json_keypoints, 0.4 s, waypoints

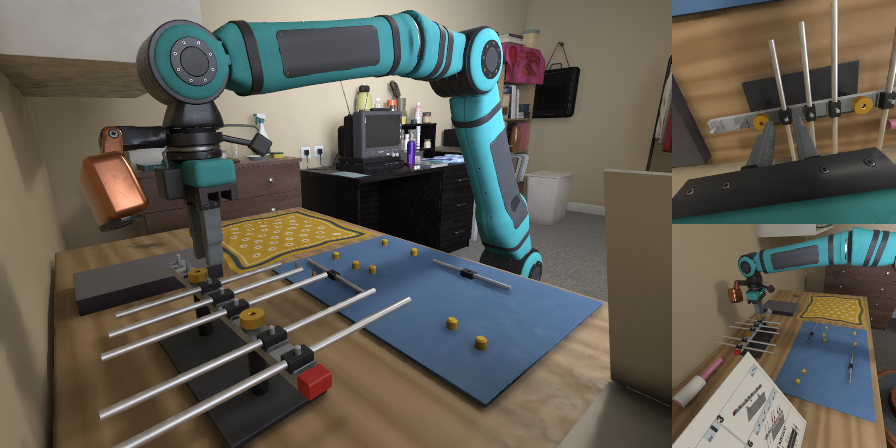R 872 -206 146, 0 0 -100, 15 99 0, 26. Base. Camera 1112 200 303, -75 -60 -27, -62 79 -3
{"arm": {"points": [872.5, -206.6, 266.4, 869.1, -228.9, 146.3, 875.8, -183.7, 146.4]}, "base": [0.0, 0.0, 0.000]}

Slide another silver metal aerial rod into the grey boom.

{"arm": {"points": [775.0, -208.1, 272.9, 783.5, -228.9, 152.9, 766.3, -186.5, 153.0]}}
